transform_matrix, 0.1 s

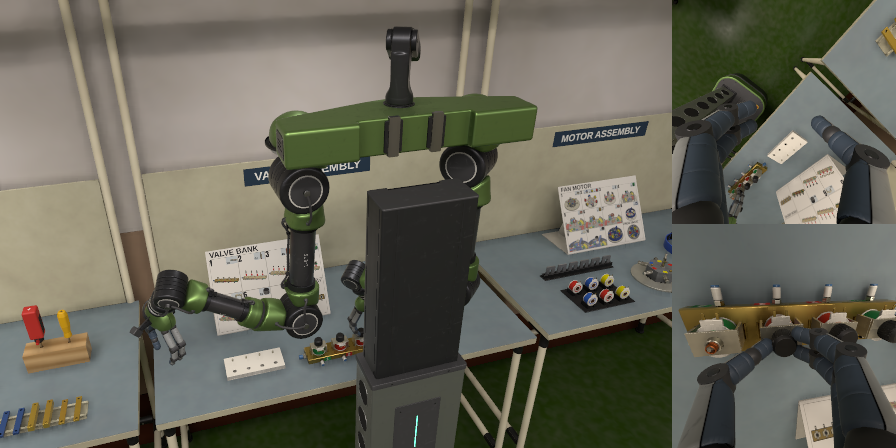R 326 -34 895, -1 18 -98, -9 98 18, 19, tips 0 -20 145, 12 17 146, -12 16 146. L 123 581 1137, 0 0 -100, 82 57 0, 60, tips 0 39 145, 12 -38 146, -12 -38 147. Base. Camera -1059 483 2111, 84 -26 -48, -30 -95 0
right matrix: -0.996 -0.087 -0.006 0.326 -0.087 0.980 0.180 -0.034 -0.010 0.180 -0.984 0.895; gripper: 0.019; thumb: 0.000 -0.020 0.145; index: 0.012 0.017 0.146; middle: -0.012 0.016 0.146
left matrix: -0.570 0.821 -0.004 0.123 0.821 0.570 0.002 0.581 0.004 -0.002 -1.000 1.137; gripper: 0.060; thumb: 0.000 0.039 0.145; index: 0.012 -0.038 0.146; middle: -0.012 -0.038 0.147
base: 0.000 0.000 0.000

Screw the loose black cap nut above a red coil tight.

right matrix: -0.875 0.477 0.086 0.325 0.485 0.861 0.152 -0.034 -0.002 0.174 -0.985 0.896; gripper: 0.005; thumb: 0.000 -0.007 0.140; index: 0.012 0.007 0.143; middle: -0.012 0.009 0.143
left matrix: -0.570 0.821 -0.003 0.123 0.821 0.570 0.002 0.582 0.003 -0.001 -1.000 1.137; index: 0.012 -0.037 0.146
